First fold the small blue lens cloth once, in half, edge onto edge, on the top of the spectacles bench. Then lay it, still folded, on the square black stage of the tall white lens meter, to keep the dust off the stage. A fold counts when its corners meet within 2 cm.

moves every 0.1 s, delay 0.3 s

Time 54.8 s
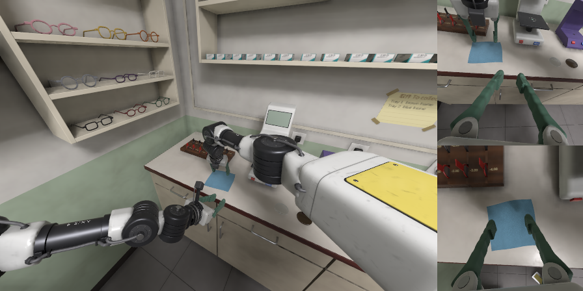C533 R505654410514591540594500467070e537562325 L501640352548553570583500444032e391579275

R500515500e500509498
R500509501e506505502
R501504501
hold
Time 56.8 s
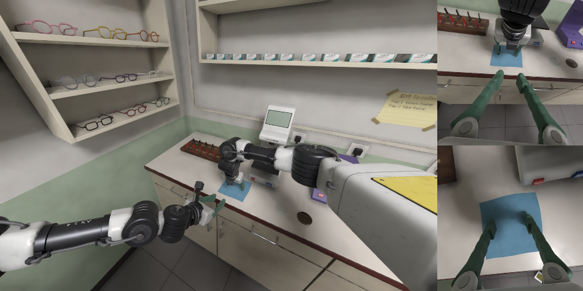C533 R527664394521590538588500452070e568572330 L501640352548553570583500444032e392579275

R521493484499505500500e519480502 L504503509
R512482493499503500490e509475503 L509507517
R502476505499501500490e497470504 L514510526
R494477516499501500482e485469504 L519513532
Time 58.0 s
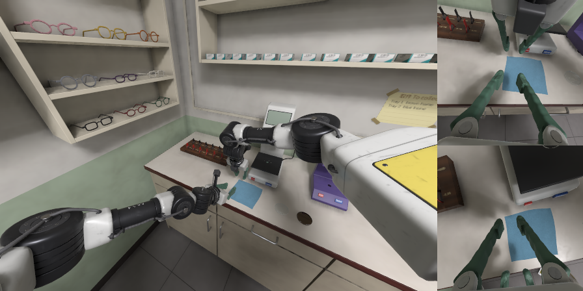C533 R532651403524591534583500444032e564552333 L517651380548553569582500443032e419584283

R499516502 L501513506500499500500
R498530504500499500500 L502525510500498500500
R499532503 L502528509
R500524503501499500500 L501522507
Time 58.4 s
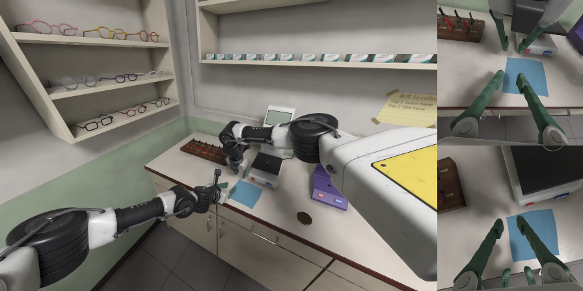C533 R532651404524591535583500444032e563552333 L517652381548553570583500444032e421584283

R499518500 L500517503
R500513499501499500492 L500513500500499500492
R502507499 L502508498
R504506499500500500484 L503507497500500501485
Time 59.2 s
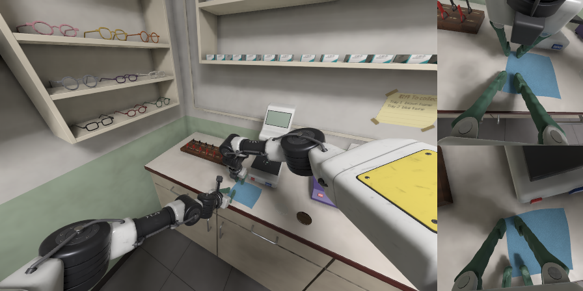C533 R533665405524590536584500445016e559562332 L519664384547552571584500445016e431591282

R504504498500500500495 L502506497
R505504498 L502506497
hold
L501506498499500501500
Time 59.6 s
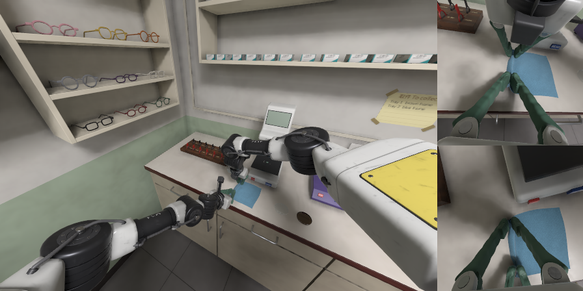C533 R534665403523591535584500445002e563561332 L520664383547552571584499445002e431592281

hold
hold
R502495499 L502496498
R504486498 L503487498
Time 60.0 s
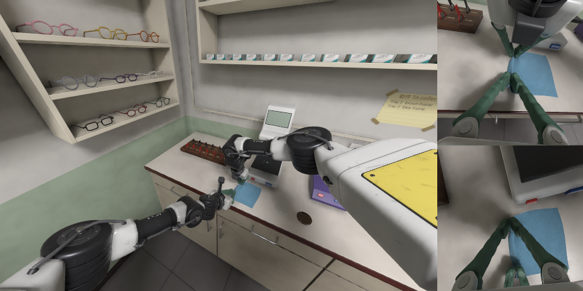C533 R535665403523591536584500445002e564561332 L521664383547552571584500445002e432592281

R507479496 L507478498
R511478492 L511476494
R516480489 L517479490
R520484487e528483501 L521484487
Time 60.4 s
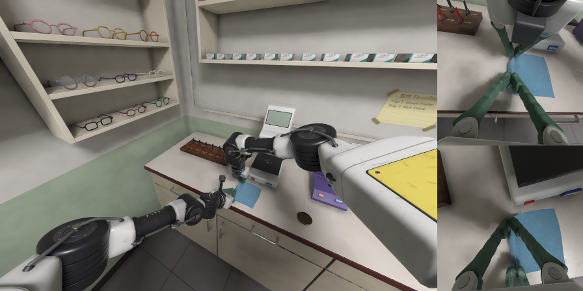C533 R536662402523591536584500445002e566559332 L521660382546553571584500445002e430590281

R522492486 L524491486
R520497487 L521496488
R512500492 L512500493
R504500497 L504501497
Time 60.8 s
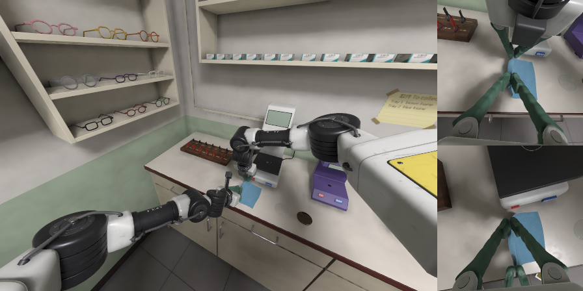C533 R544653396523590536584500445002e580550333 L530651377547553571584500445002e431586283

hold
hold
hold
hold
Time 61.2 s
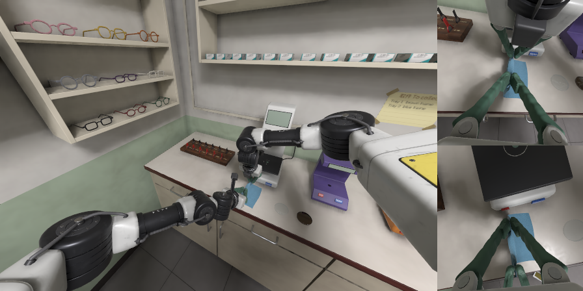C533 R547653394523591535584500445002e583550333 L533651375546553571584500445002e433587283

L500500500
R501502500 L502502499
R507509498 L510509494
R513516495 L518516490
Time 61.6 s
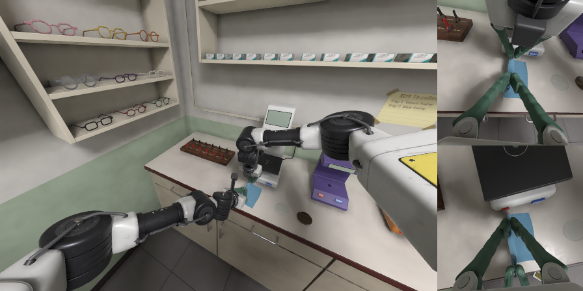C533 R547653394523591535584500445002e583550333 L533651375547553571584500445002e433587283

R515519494 L520518489
R514517495 L517517490
R510515495 L511515492
R507512495500500500514 L508512494500500500514
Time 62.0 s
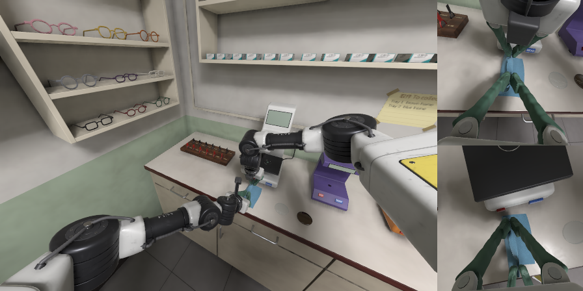C533 R551658393523591535584500445002e586552333 L538656372547553571584500445002e436589282

R506507497 L505507496
R505503498500500500517 L505503497500500500517
R508500495 L507500495
R512500492500500500508 L512500492
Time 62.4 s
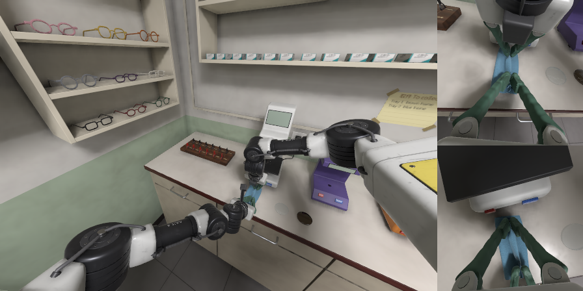C533 R555664391523591535584500445003e590556332 L543662369547553571584500445006e443593280

R516499490 L516500490
R517497490500500500508 L517497489500500500509
R514485494 L512485490
R509473498500500500509e513481497 L505473492500500500510
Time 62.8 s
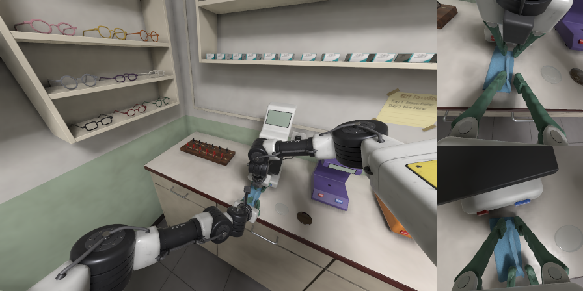C533 R559664389523591535584500445020e594555331 L547662367547553571584500445019e445593280

R505467501e509478498 L499467494
R503470502e507482498 L499470496
R502483502e503490499 L499483498
hold
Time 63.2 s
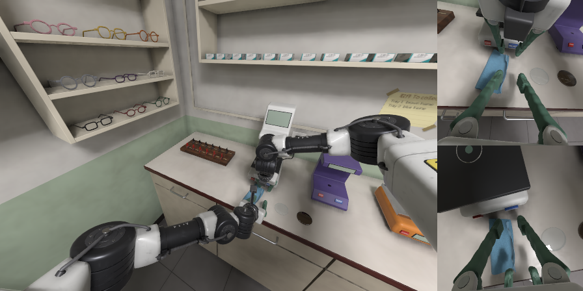C533 R564656386523590536584500445036e601551330 L551654363547553571584500445036e445592280

hold
R500500500 L500500500
R498501501500500500484
R492507506500502500500
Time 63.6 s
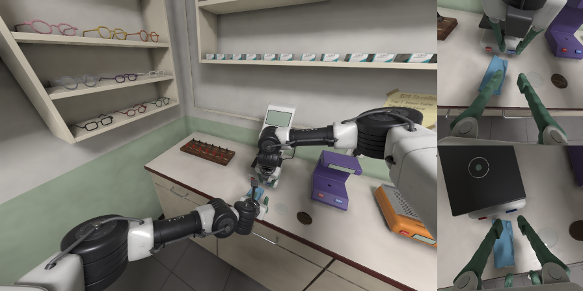C533 R565650387523591536584500445036e603546329 L551648362547553571584500445036e442588282

R486514511500504500471
R483519513500505500500
R485520512500504500500
R491522507500502500500
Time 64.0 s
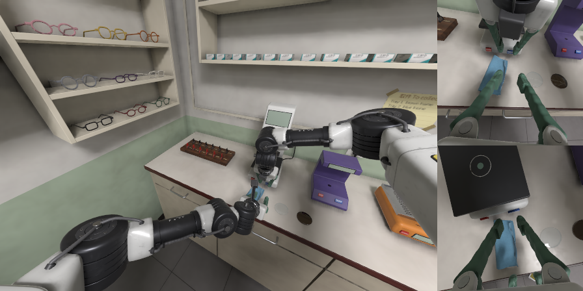C533 R563652389524591535583500444028e600547330 L551648362547553571584500445036e441589283

R497522503
R499519501
R500513500501500500510
R502506498
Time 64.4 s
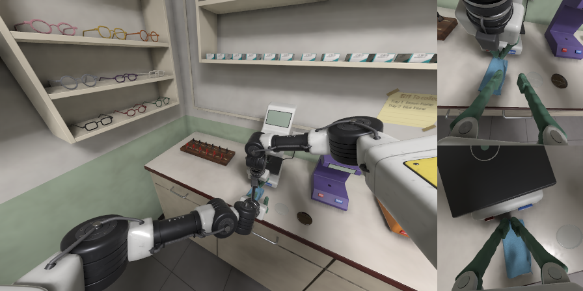C533 R558662393526591533580499440004e589555332 L551648362547553571584500445036e442588282

R504502497500500500521
R506502496
R506503496500500501517
R506504496
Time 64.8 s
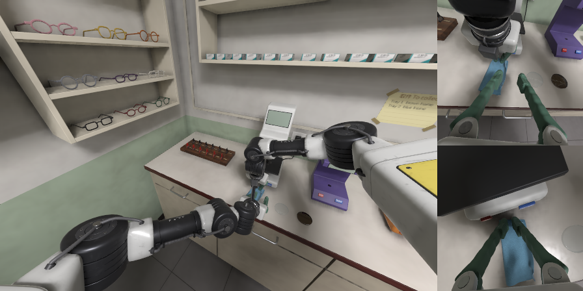C533 R558665393526590534580500440014e589557332 L551648362547553571584500445036e442589282

R507504495499500500517
R507504495
R507503496500500500506
R506495496
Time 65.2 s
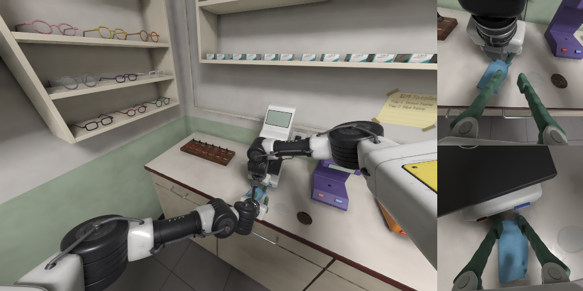C533 R560664391525590534580501440038e592556332 L551648362547553571584500445036e442589282

R503486496
R500475494e508482499
R498470489e507477499
R498471488e502476500
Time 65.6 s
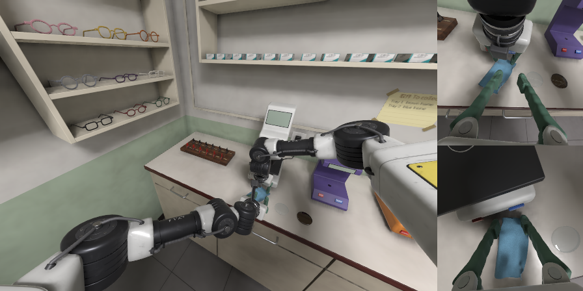C533 R562663389526591534580500440049e594555331 L551648362547553571584500445036e442589282

R498477491e499479500
R500488495e498487500
R500496499
hold
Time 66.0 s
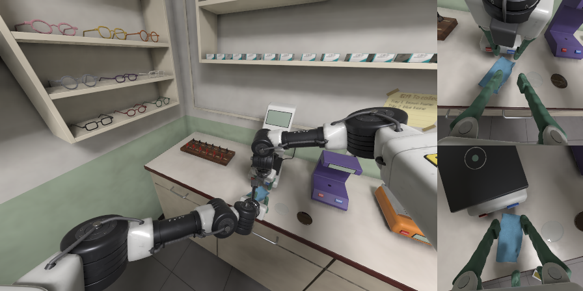C533 R561650385525590534580500440049e597545331 L551648362547553571584500445036e442588282

hold
R495500498502494500500 L493498493500500500503
R491501496505487500497 L486497486500500500505
R489501494507484500500 L481497482
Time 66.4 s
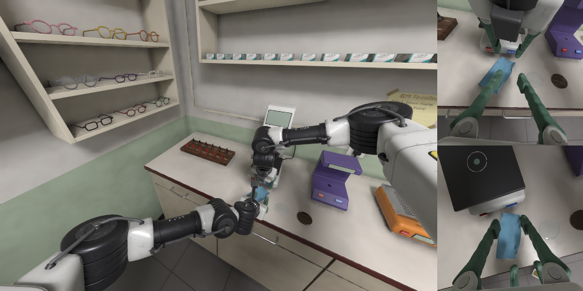C533 R561649384525591534580500440049e597543331 L551648362547553571584500445036e442589282

R488501494507483500496 L480497481500500500507
R488501495507482500500 L480497481
R488501494507482500500 L481497482
R489501494507483500500 L481497482
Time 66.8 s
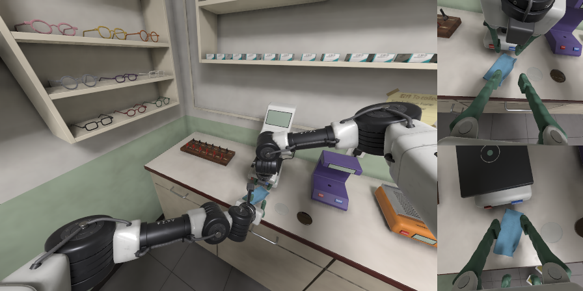C533 R558650383519588545589504455046e601544330 L545647356547553571584500445043e435589282

R488501494507483501500e519502492 L480496482500500500505
R488501494507482501500e521503490 L480496481
R488501493507482500496e523504490 L480496481e478496498
R487502493507482500500e526509489 L481498481
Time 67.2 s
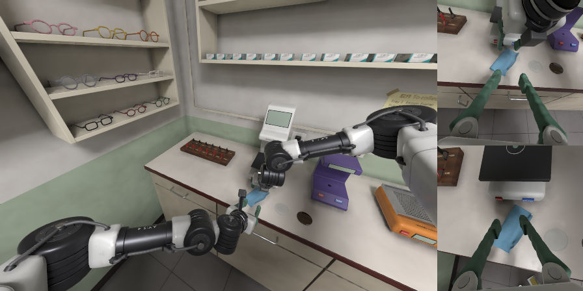C533 R552650380504582558598507483045e610545327 L535645347547553571584500445048e421589281

R487501493507482501495e532516484 L481497482500500500505
R488501493507482501500e532517482 L481497481
R488501494507482501500e531517481 L481497481
R487501494507482501500e528517481 L480496482
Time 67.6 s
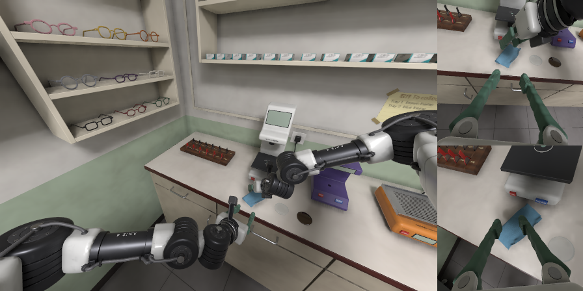C533 R546651377488576564599507510040e620548322 L527643338547553571584500445053e411587280

R487501493507481501497e527518480 L480497482500500500505
R487500492507481501500e522516482 L480497481
R488500493508482501500 L481497481
R488500494507483501500 L482496483
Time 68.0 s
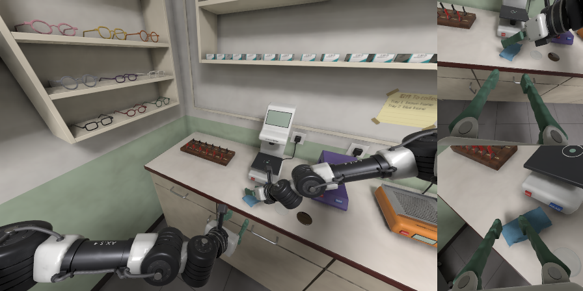C533 R541651374471569566593505536037e631555315 L518642330547553571584500445058e402586277

R490501494506485501500 L484498485
R493501497504490501500 L491499491
Re504506496 L497500497500500500503
L500500500500500500503
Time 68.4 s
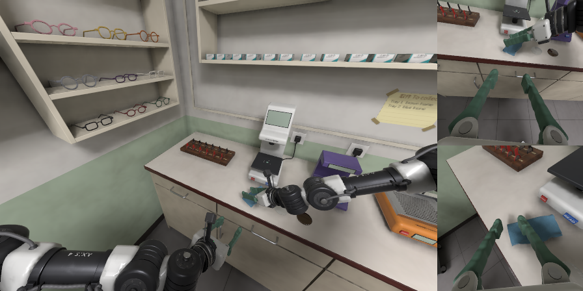C533 R537651372457564564583501555037e635559312 L511641323547553571584500445058e395585275

L500500500500500500503
R500499500
hold
hold
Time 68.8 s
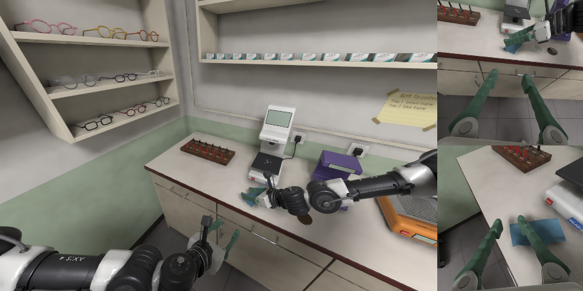C533 R536651371453562563580500560037e637560310 L510640322547553571584500445061e393585273

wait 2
R500513500500501500500
R500526500500502500500
R500528500500502500500
R500521501
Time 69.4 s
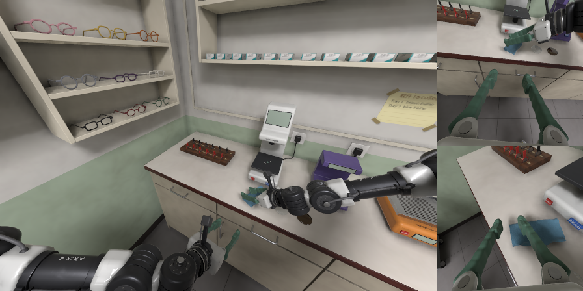C533 R536651371453561563580500560037e637560310 L510640322547553571584500445061e393585273

R501516501
R501513500
R500508499
R500507498499500500490
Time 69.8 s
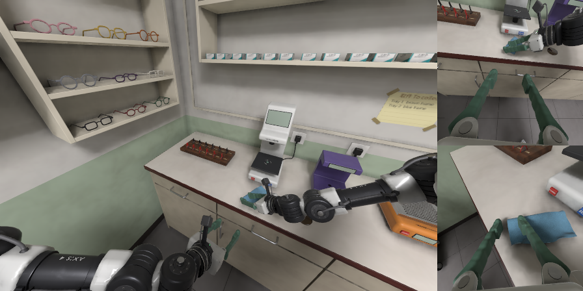C533 R536662371454562564581500558037e634566311 L510640322547553571584500445061e393585273

R500507499499500500500
hold
hold
R500507497498500500491
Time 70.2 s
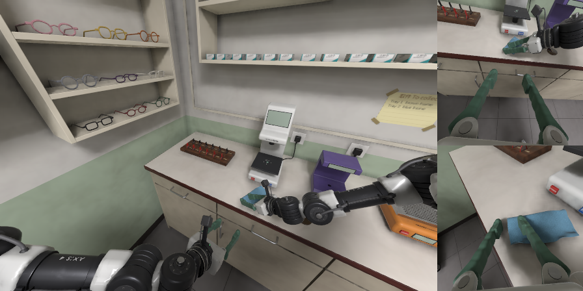C533 R536663372455561565582499558029e633568312 L510640322547553571584500445061e393585274

hold
hold
hold
hold
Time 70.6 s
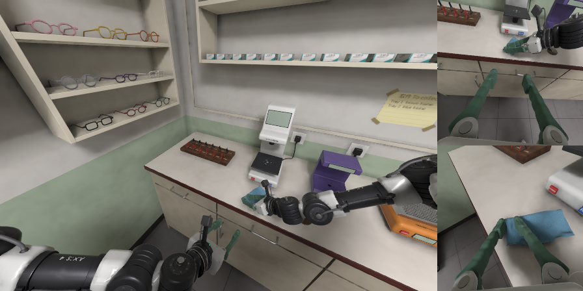C533 R536663372455561565582499557019e633568312 L510640322547553571584500445061e393585274

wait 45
R500506498499499500491
Re497499502
hold
R499506498
R500506498498500500495
R500506498498500500495
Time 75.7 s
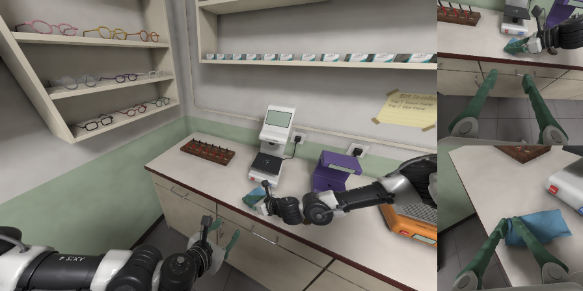C533 R536664372455561565582499558009e632568312 L510640322547553571584500445061e393585274

hold
hold
hold
hold
